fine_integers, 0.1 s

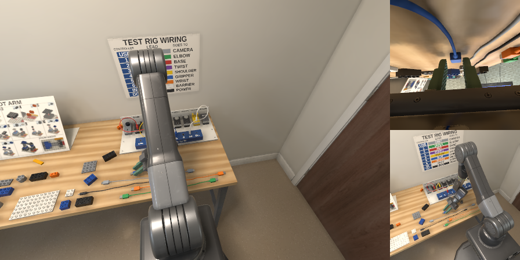R 431 170 22, -7 79 -61, -100 -8 0, 25. Base. Head -12 44. Camera -87 -17 755, 70 -15 -70, -21 -98 0
43107,17045,2159,-17573,16185,8634,2501,0,0,0,-2087,7693

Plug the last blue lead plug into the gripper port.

43115,17070,1729,-17568,16206,8615,2501,5,-4,-1,-2069,7669
